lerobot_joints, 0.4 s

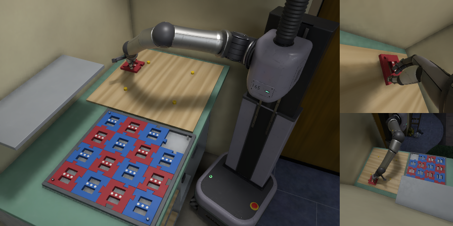R joints 110 37 -61 82 9 -23 66, 159 -668 879, -12 -4 -99, -61 -79 11, 18, tips 13 28 106, 18 60 105, 3 58 106, -8 34 54. Torso joints 764. Base. Camera 926 250 1655, -55 -47 -69, -65 76 0
{"j1.pos": 110.3, "j2.pos": 36.7, "j3.pos": -60.7, "j4.pos": 81.9, "j5.pos": 9.0, "j6.pos": -23.0, "j7.pos": 66.1, "grip.pos": 23, "thumb_x.pos": 13.0, "thumb_y.pos": 27.7, "thumb_z.pos": 106.3, "index_x.pos": 17.6, "index_y.pos": 59.8, "index_z.pos": 105.2, "middle_x.pos": 3.3, "middle_y.pos": 57.6, "middle_z.pos": 105.7, "ring_x.pos": -8.5, "ring_y.pos": 34.1, "ring_z.pos": 54.0, "t1.pos": 764.4, "forward.pos": 0.0, "left.pos": 0.0, "turn_left.pos": 0.0}

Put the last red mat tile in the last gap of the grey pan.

{"j1.pos": 100.4, "j2.pos": 46.2, "j3.pos": -59.7, "j4.pos": 61.1, "j5.pos": 11.0, "j6.pos": -45.6, "j7.pos": 80.2, "grip.pos": 23, "thumb_x.pos": 12.5, "thumb_y.pos": 27.8, "thumb_z.pos": 106.3, "index_x.pos": 17.4, "index_y.pos": 59.4, "index_z.pos": 105.1, "middle_x.pos": 3.1, "middle_y.pos": 57.3, "middle_z.pos": 105.6, "ring_x.pos": -8.5, "ring_y.pos": 34.1, "ring_z.pos": 53.4, "t1.pos": 765.2, "forward.pos": 0.2, "left.pos": 0.0, "turn_left.pos": 0.0}
